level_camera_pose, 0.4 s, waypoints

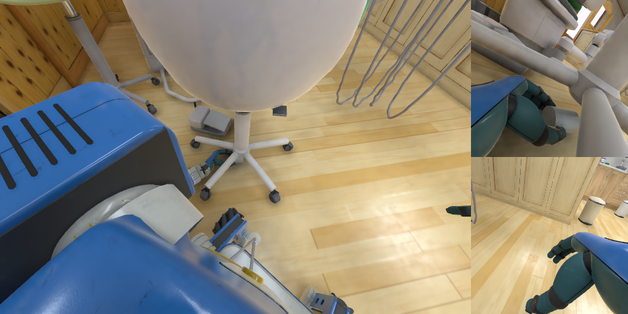R 455 342 124, 0 91 41, 100 0 1, 80, tips 15 -1 124, 21 94 125, 4 95 125. L -15 763 532, 96 27 9, 9 0 -100, 34, tips 15 -21 125, 21 -70 125, 4 -70 125. Base. Head 41 54. Camera 786, 0 81 58, 100 0 0
R614586281500591541600500501080t500500500i500500500m500500500 L496691383596527509509500400034t500500500i500500500m500500500 B500500500 E500500

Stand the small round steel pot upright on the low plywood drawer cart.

Rm500500499 L492691382596527509509500400019t501485497i500509498m500505499
